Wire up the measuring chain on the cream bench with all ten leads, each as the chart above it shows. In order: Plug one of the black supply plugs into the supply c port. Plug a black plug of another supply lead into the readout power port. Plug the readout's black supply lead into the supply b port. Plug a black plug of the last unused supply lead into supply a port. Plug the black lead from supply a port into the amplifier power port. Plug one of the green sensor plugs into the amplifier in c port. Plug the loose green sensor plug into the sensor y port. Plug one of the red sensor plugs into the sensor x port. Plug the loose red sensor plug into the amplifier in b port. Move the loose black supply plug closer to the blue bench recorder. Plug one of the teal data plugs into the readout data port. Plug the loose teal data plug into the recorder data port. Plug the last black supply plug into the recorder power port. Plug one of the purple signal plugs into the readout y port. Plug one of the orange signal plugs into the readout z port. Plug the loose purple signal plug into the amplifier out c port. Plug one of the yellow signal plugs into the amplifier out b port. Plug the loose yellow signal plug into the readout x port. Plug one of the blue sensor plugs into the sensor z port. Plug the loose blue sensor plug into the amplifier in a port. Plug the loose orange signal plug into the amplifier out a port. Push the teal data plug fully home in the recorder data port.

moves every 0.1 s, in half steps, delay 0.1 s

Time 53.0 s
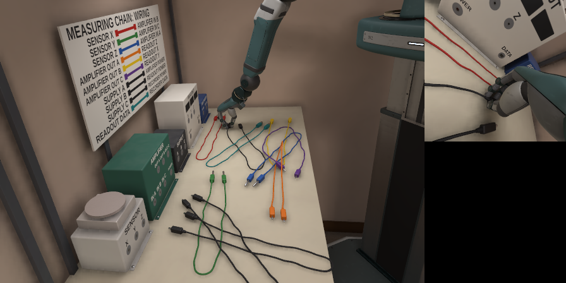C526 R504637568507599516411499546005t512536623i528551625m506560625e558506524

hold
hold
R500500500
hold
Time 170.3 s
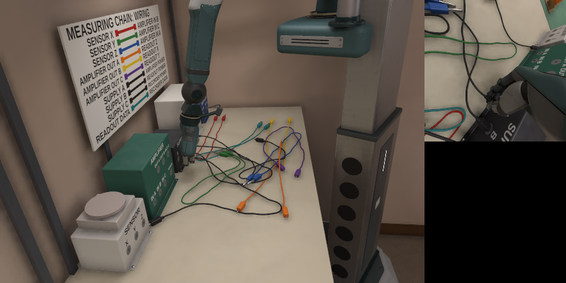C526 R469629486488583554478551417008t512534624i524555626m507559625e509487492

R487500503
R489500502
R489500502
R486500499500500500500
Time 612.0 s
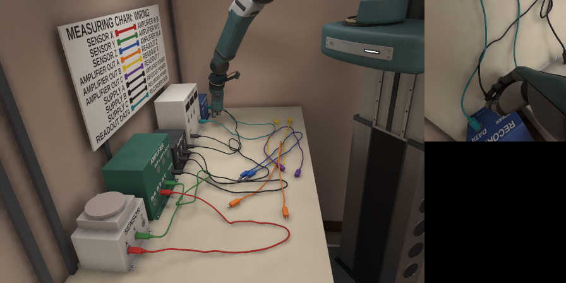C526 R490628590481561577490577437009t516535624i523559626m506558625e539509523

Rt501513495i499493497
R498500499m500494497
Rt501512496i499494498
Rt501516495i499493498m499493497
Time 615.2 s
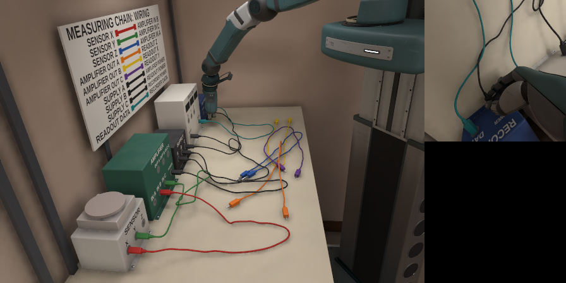C526 R485629591489569571492571430009t516534624i523559625m506558625e539522521

R490500503500500500500
R492500503i499493497m499493497
R493500502t500515495
hold
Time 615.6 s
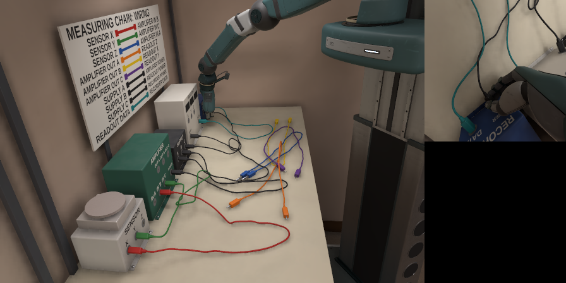C526 R484629591489570571493570429009t516535624i523559625m507558625e539526520

R495500502t500519493i499491497m499490495
Rt501523491i499489496m499488494
R497498501t501525490i498488496
hold
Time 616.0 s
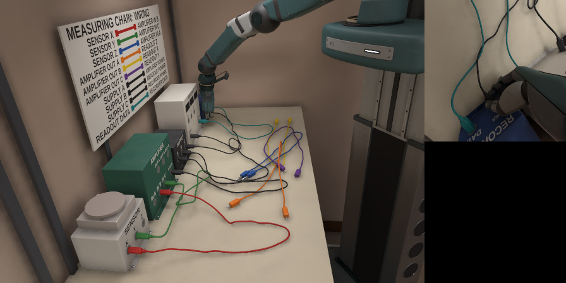C526 R483629591489570571493570429008t516535624i524559625m507558625e539526520

hold
R495498502504498501500t501523491
R495498502505496504500
R492498503t500521491i498489496m499489495
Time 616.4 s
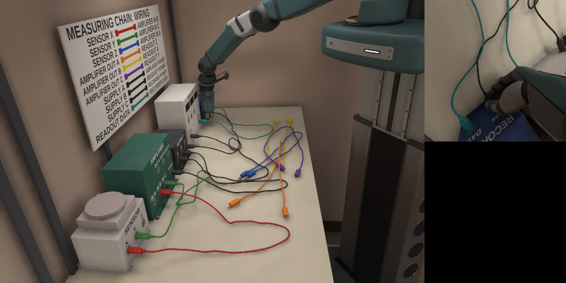C526 R483629591488569571493571430008t516535624i523559625m507558625e539524520

R490498505t500521492i499490496
Rt500520492
Rm498489495
hold
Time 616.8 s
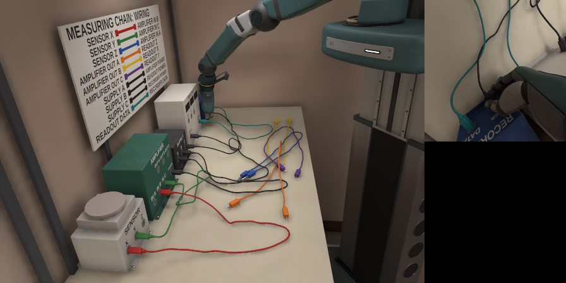C526 R483629592487568572493572431008t517535624i524559625m508558625e539526520

hold
R497498501500500500500t499510497i499495499m499494498
R501500503502500501500t500499500i500499500m501500500
R506504500512498509500t500498500i500502500m501502500
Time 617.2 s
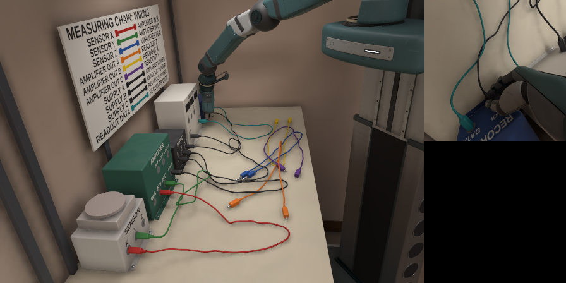C526 R483630592487568572493572431010t517534624i525560626m507559626e539525520

R511506498521494517500t500496500i500504500m501504500
R511502498517496513500t500494500i500508500m500508500
R505500498507498505500t499494500i500506500m499507500
Rt499496500i499503500m499504500
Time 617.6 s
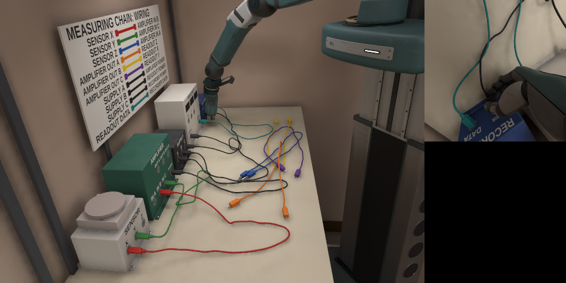C526 R484630592479559578488578439023t516528624i525567626m507566626e538515522

R501500498500500500500t499506500i499494500m499494500
Rt499506500i500494500m499494500
Rt499506500i500494500m500494500
Rt500504500i500494500m500494500
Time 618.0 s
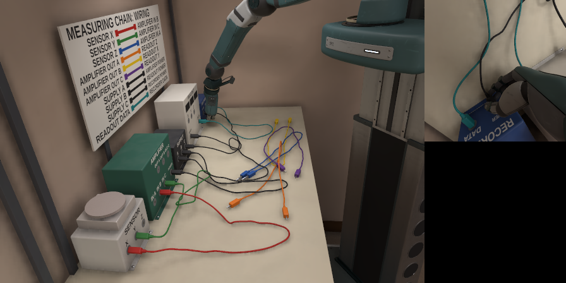C526 R484630592479559578488578439014t515533624i524562626m506561626e538514522

Rt500504500i500494500m500494500
Rt500505498i499497498m500497498
Rt502520492i498491496m499492495
Rt504533484i497485493m499485491
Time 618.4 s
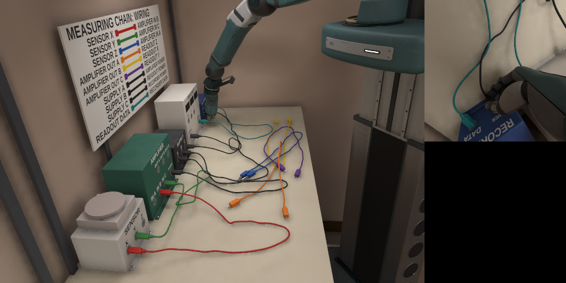C526 R484630592479559578488578439009t515535624i524559625m507559625e538514522

Rt505536481i497482492m498483490
Rt505534482m498482490
hold
Ri495482492
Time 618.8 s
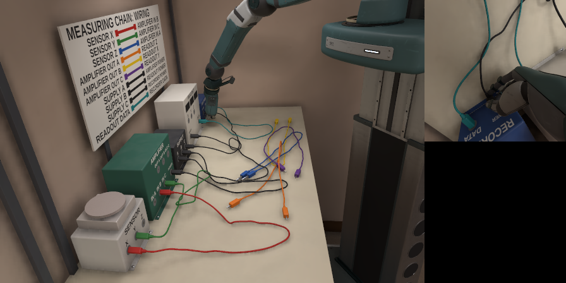C526 R484630592479559578488578438007t515536623i526559625m500558625e538515522

Ri495481492
hold
R495496502498502499500
R490492503494504498500
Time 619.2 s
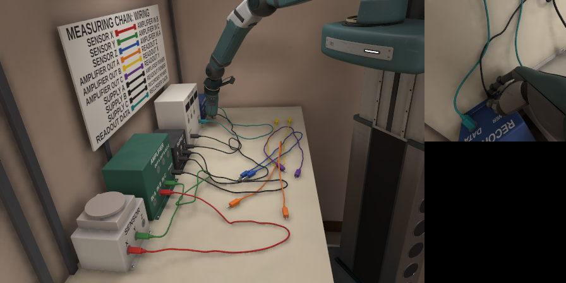C526 R484630592480560578488577438005t515538623i527557625m500559625e538515522

R488490504494504498500
R485492507
R480492507
R477492509
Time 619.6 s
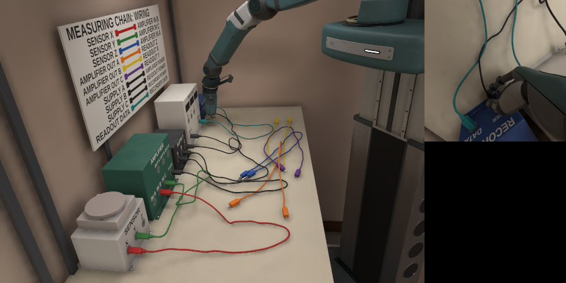C526 R484630592483563576489575435005t516538623i528558625m500559625e538518521

R475492510
R472490513
hold
R474490512
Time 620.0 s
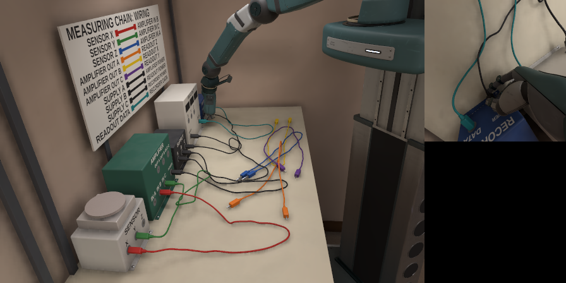C526 R483630592483563575489575435005t518539622i530560626m500559625e538520521

R480490507
R490490505
R494492504
hold
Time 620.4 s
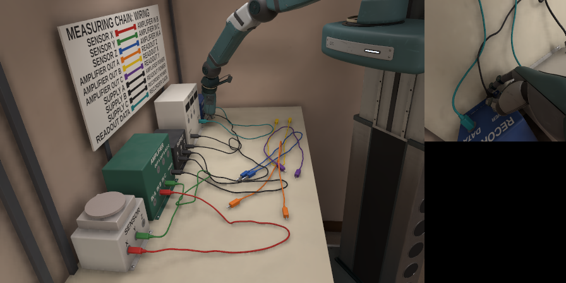C526 R483630592483563576489575435005t518539622i529560626m500559625e538518521

hold
R499494502
R511494500502502501500
R519498496
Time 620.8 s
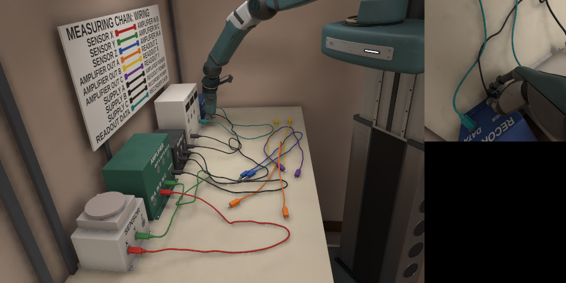C526 R484630592482562576489576436005t515540622i528559626m499561626e538516521

R522500493500502500500
R515498495500502500500t504529486i492482493m506482491
Rt502522491i493485495m506485494
hold
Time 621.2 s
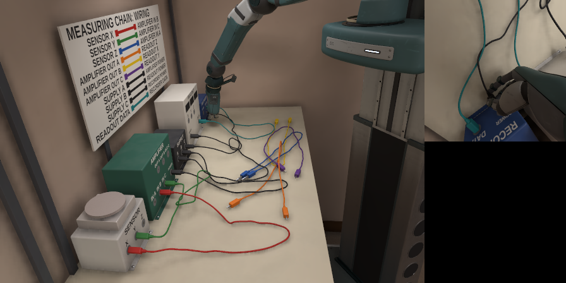C526 R488630591483562577488576436006t515538623i525560626m505559625e539513522

R499500497i496484494
R499500497500498500500t503525490i496484494m500485493
R496504499507488503500
R492506499516480504500
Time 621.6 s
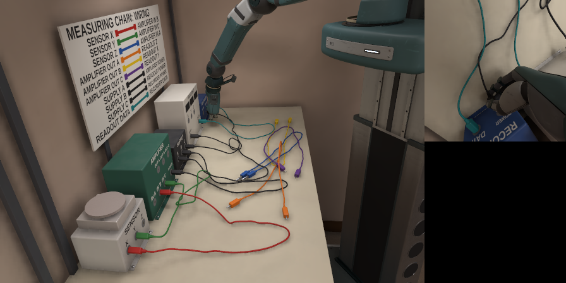C526 R487630591480560577490577437007t515537624i525559626m506558626e539513522

R489502500511484504500
R489500502504494501500
R490500503
R490496503t503528487i496482493m499485492
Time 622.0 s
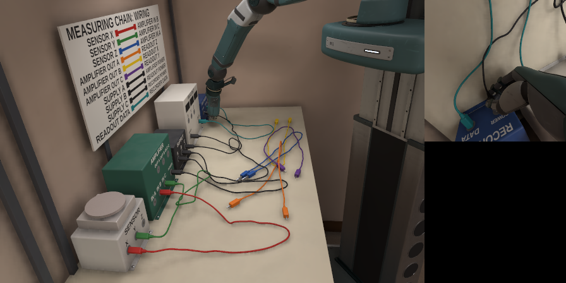C526 R485631591474556579493580440007t517537624i525560626m506557625e538513522

R490496505t503532485i496480492m499484492
R490494505t503534482i495478491m500482490
R490494505t503536481i494477490m501482490
hold
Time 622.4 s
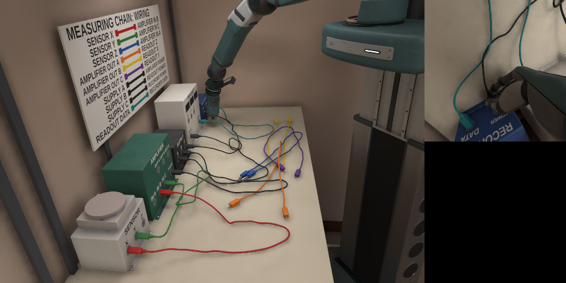C526 R484630591474556578493580440005t519538624i521562627m502554624e538514522

hold
Rt497529485i502477491m503488494
Rt493520490i504481493m502494496
Rt491520491m500493496
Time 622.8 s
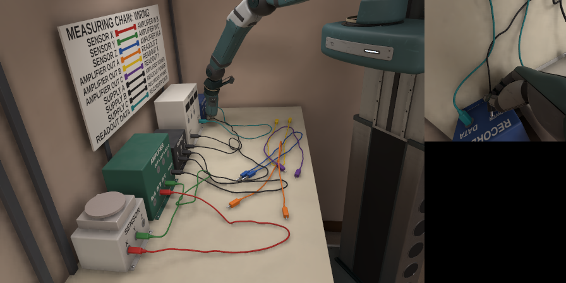C526 R483630592474556579493580440000t530542622i522561627m507551623e538514522

Rt490523490i498481493
Rt491524490m499491495
hold
R500500500
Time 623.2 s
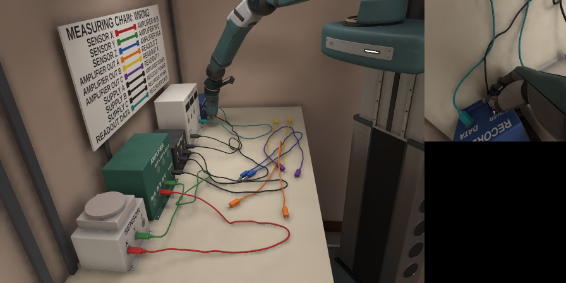C526 R484630592474556579493580440002t527539624i525559626m505552623e538514522

hold
hold
R497500501499498497500
R492498503497498497500
R490498505497498497500t492527488i495481493m501490495
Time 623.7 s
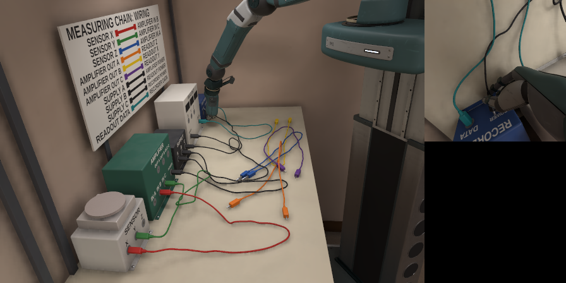C526 R483630592474557578494580440001t527539624i525559626m505552623e538515522

R487496506t493530485i495479492m501489494
R487496506t493533483i494477490m500487493
R490498505t491534481i494475489m497486492
R490498505
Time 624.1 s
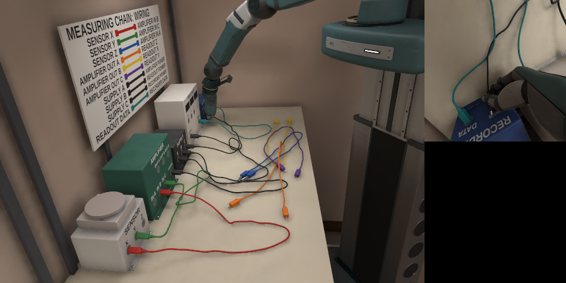C526 R482630592474558577495579439000t531542623i522560627m507549623e538517521

R492500503t489521488m500495497
Rt488514492
hold
R504498500
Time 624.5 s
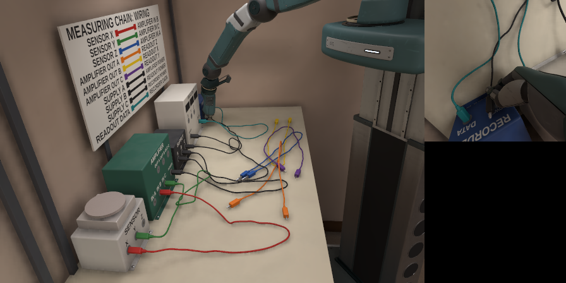C526 R481630593474558577495579439000t534557616i521554625m505539617e538519521

R512498496
R512500496
hold
R503500499
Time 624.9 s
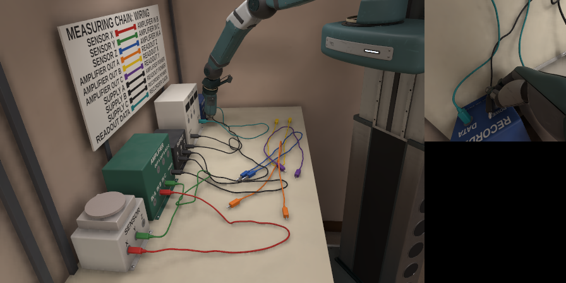C526 R482630592474558577495579439000t534557616i521554625m505539617e538516521

hold
hold
R507490498
R516482497500502500500
R525474497499506502500
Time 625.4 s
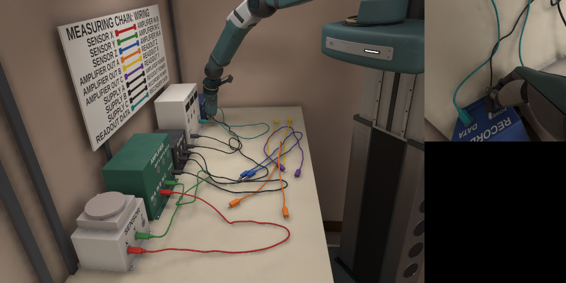C526 R483629592474558577495579439000t534557616i521553625m505539617e538514522

R532472495499510502500
R534472494500518506500
R535476492498528512500
R534482494497540518500
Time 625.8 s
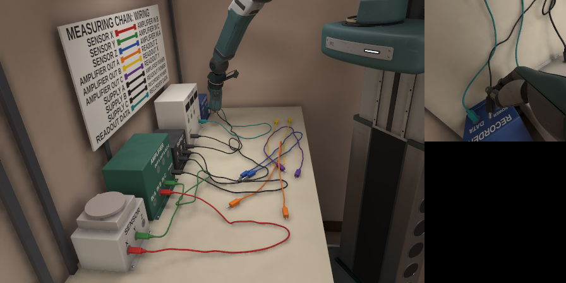C526 R491623591480557580485579440000t534557616i521553625m505539617e539500524

R534486496496548522500
R534488496495552524500
R534488496495552526500
R533492498496552528500
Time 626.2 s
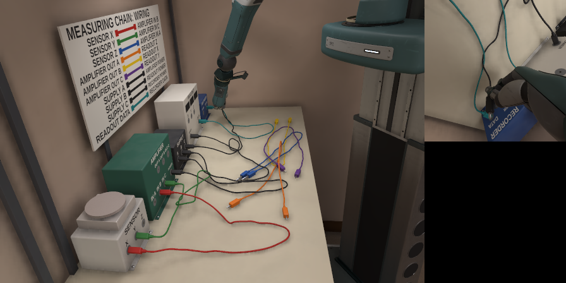C526 R499620590500558581452571449000t534557616i521553625m505539617e542494525

R532496501497550531500
R532502501497548531500
R531504503498546533500
R530508505501546537500
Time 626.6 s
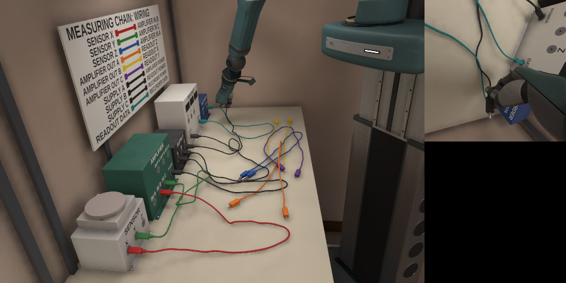C526 R506619590516562576421555472000t534557616i521553625m505539617e545491527

R529510507500544539500
R531510508500544539500
R534510506500542540500
R532512506500540540500
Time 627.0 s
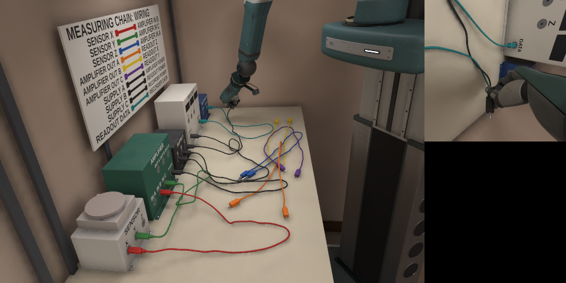C526 R514621591523568570404529503000t534557616i521553625m505539617e548493530

R532512506500538540500
R532516506501536541500
R531524503501532541500
R527532502501528537500
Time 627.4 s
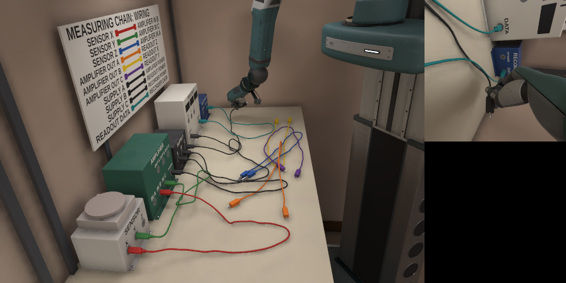C526 R520625592519575563405499530000t534557616i521553625m505539617e552500533

R522538500501522532500
R517540500503516527500
R513538499504512519500
R507528498502506511500
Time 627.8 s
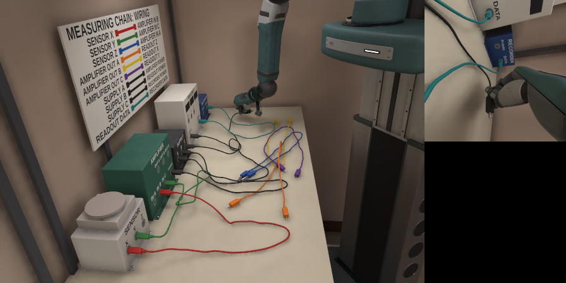C526 R524633592511578561414477545000t534557616i521553625m505539616e554511534

R503518499
hold
R501502498500500500500
hold
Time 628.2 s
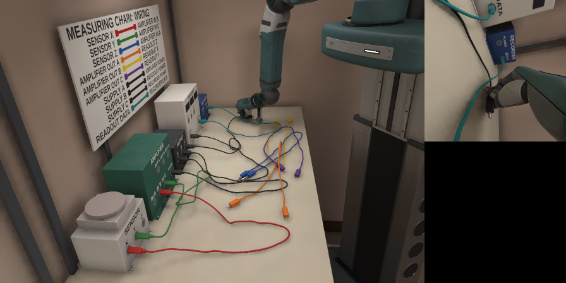C526 R525637592510578562415474546000t534557616i521553625m505539616e555514534

R500500500
hold
Rt491511494i498484493m500503502
Rt488494503i501499498m501516506
Rt486472508i503516501m501525507
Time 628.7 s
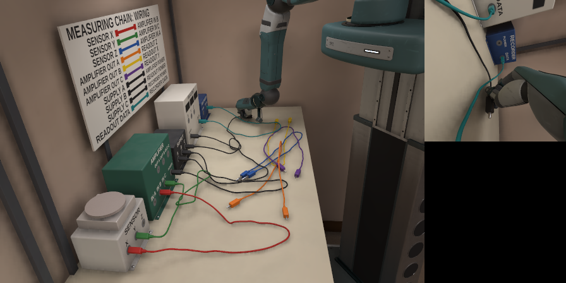C526 R525637592510578562415474546000t533558616i518552624m505540618e555514534

Rt488463509i505522502m501527506
Rt485459508i503521501m501521503
Rt484465503i503514500
Rt488473500i501504500
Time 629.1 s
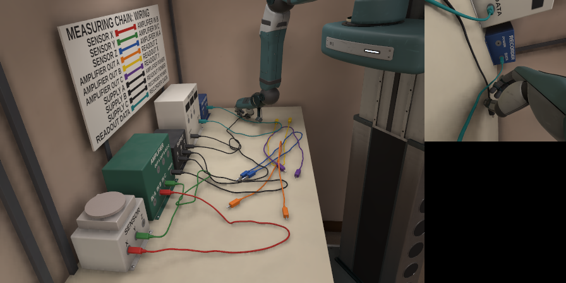C526 R525636592510578562415474546031t517527623i523573625m506571625e554514534

Rt493480499i500499500
Rt499489499
Rt503496500
Rt505501501
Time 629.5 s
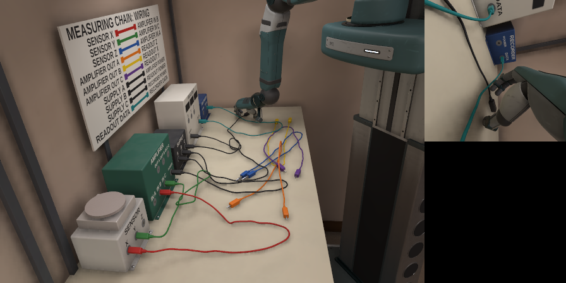C526 R525637592510578562415474546054t507505623i524575625m506574625e555514534

Rt507504501
Rt508507501
Rt509509501
Rt510509501
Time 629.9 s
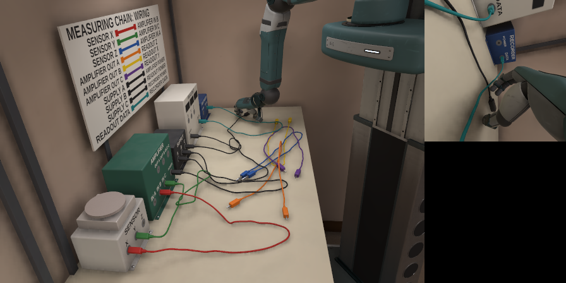C526 R525636592510578562415475546048t509511623i524574625m506574625e555514534

Rt510509501
Rt510508501
Rt509506501
Rt509505501
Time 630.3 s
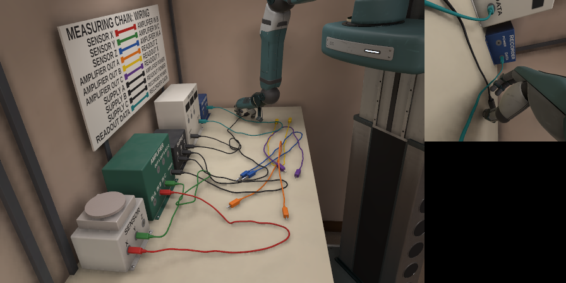C526 R525636592510578562415475546040t513520624i524574625m506574625e555514534

hold
R498500499t509499500i500502500m500503500
R498490499t509498500
R498480499497502503500t507496500m500502500
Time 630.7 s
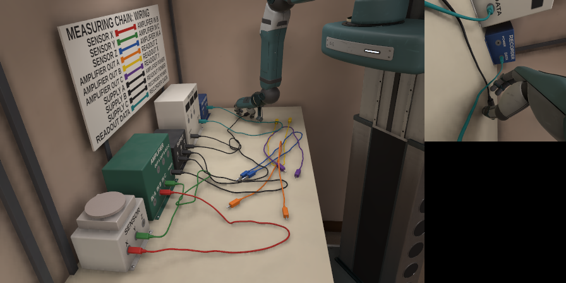C526 R525635592510578561415475546040t520521625i524576625m507577625e555512534

R501468498491504501500t502496500
R507462498483506500500t495502500i500496500m500495500
R511462500474510501500t493503500
R513466499466514500500t495502499i500500501m499500500
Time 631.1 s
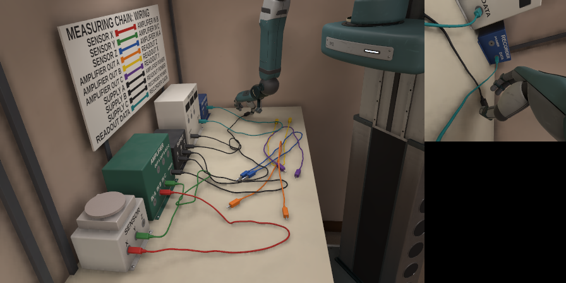C526 R526628591512585551418480553038t518520625i524573625m507573625e555501535

R516470497460518500500t498510498i500496500m500497499
R514476497462518498500t499500500i500499500m501500500
R511480498468516499500t500507499i500495499m500495499
R508486501479512499500t499497501i500501500m500500501
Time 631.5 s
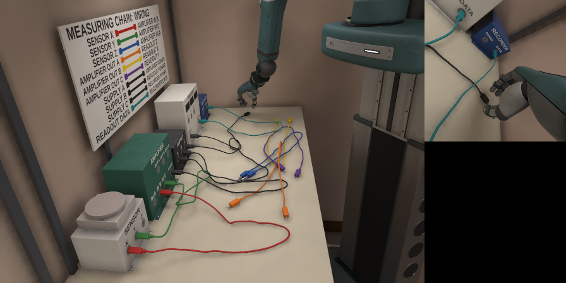C526 R530623589518595524425497567032t516525624i524571625m507572625e557489534

Ri500501500
hold
R501500498t500498500
hold
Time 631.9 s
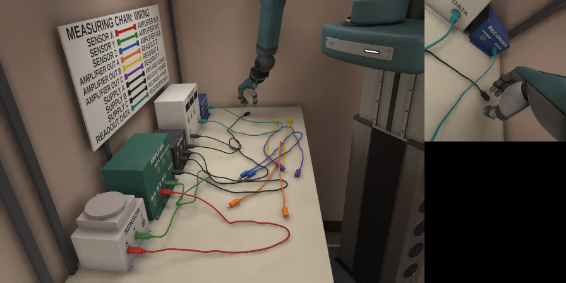C526 R530622589519596520427500568034t515522625i524572625m507572626e558488534

R500504506t500504500i500495500m500495500
R499512519t500505500
R499520530t500501500i500501500m500499500
R499522536500502500500t501509498i500496499m500496498
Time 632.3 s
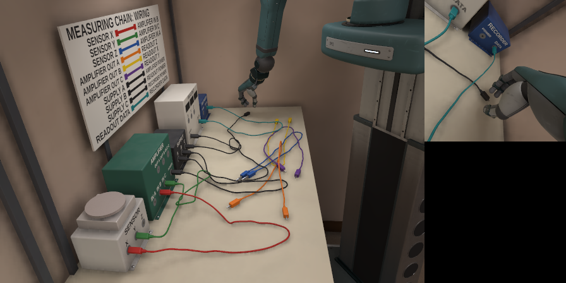C526 R530625593519596520427500569028t515526624i524568625m506568626e558492535

R500522534t500501500i500499500m500499500
R499522532501500498500t500507498i500496499m500495499
R498514523t501513497i499493499m500493498
R498506510t500497501i500500501m500501501
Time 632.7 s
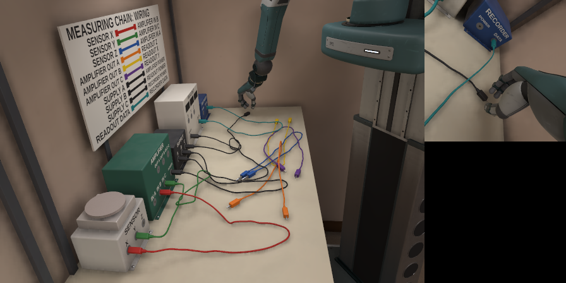C526 R530629599520596520428501569014t516534623i524564624m507563624e559498537

Ri500503501m500504501
hold
hold
R493508502t500499500i500499500
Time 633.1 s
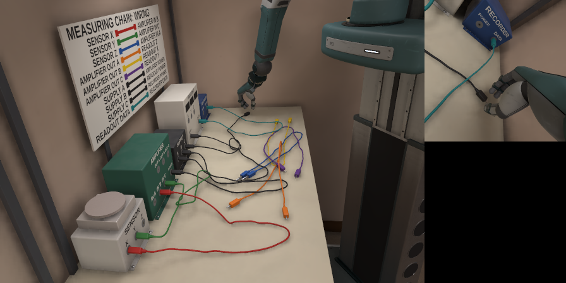C526 R530629600520596520428501569024t515527625i524567625m507567625e559499537

R484516503501500503500i500499500m500499500
R482524502
R487530501500498500500
R491528501
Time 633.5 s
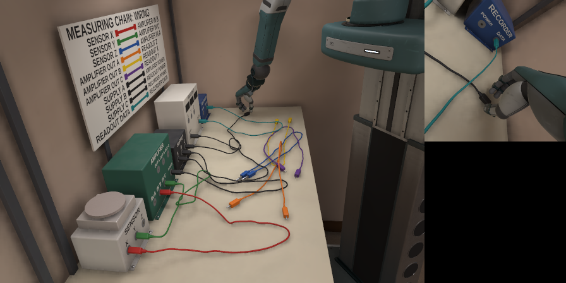C526 R527634600519596520427500569024t515527624i524566625m507566625e558505536

R496522499
R498512499
hold
hold
